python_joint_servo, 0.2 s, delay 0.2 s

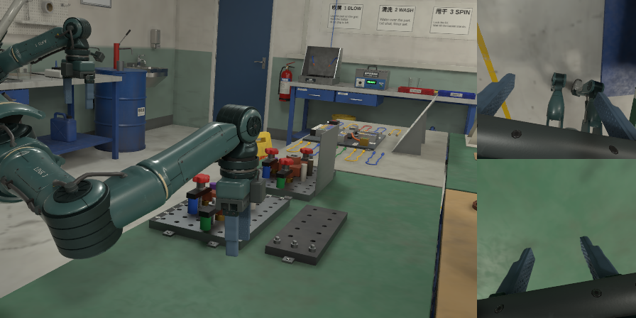R joints 112 102 -92 105 -93 108 65, 299 -552 126, 3 -5 -100, 89 45 0, 64. L joints 112 46 -78 96 -70 115 -124, 425 225 263, 0 0 -100, 0 -100 0, 110. Torso joints 272. Base. Camera -293 -1078 467, 72 65 -24, 68 -73 7
right.servo_j([1.949, 1.773, -1.599, 1.827, -1.616, 1.893, 1.138])
right.gripper.move(0.064)
left.servo_j([1.963, 0.805, -1.368, 1.681, -1.217, 2.008, -2.157])
left.gripper.move(0.110)
torso.move(0.272)
base.move(0.000, 0.000, 0.000)

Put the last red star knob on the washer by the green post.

right.servo_j([2.005, 1.855, -1.651, 1.625, -1.764, 1.833, 0.836])
left.servo_j([1.959, 0.808, -1.369, 1.687, -1.220, 2.003, -2.156])
torso.move(0.274)
